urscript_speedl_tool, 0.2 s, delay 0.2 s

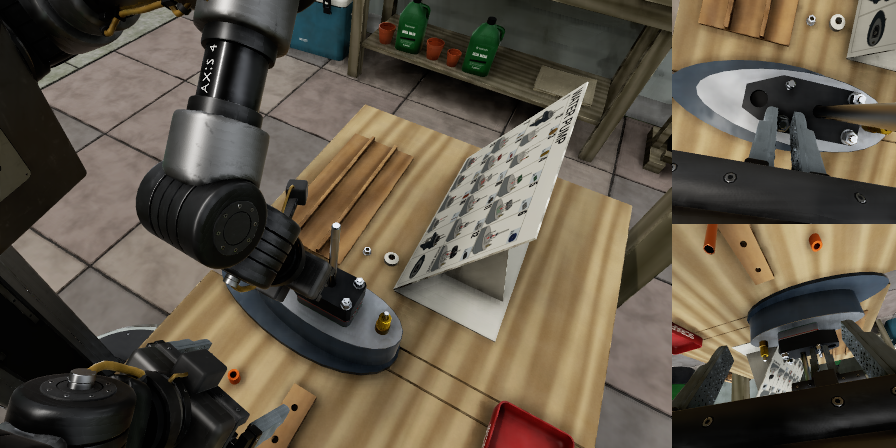R -85 476 158, 35 81 47, -80 0 60, 110. L -19 524 328, 22 90 38, 87 0 -50, 14. Base. Camera 1468, 4 77 63, 100 -5 0

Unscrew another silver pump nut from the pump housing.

speedl(in_tool([0.000, 0.000, 0.000, 0.00, 0.00, 0.00]), a=5) # right
rq_move(0) # right
speedl(in_tool([0.000, 0.000, 0.000, 0.00, 0.00, 0.00]), a=5) # left
rq_move(204) # left
set_base([0.000, 0.000, 0.00])
